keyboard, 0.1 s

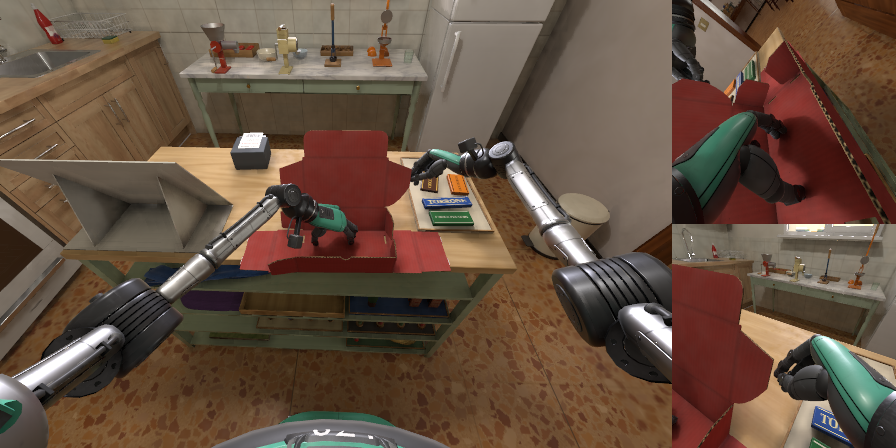R 215 441 574, -59 81 3, -17 -17 97, 0, tips 16 52 121, 22 56 126, 5 42 120, -10 41 64, -21 39 58. L -9 557 453, 0 98 18, -99 2 -12, 80, tips 15 1 124, 24 -95 125, 7 -94 125, -10 -41 66, -22 -39 60. Base. Head 2 45. Camera 1395, 0 73 68, 100 0 0

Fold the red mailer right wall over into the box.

R> a9 f1 s5 thumb 0 -1 1 index -1 0 -1 ring 0 0 -2 little 0 1 -2 L> x1
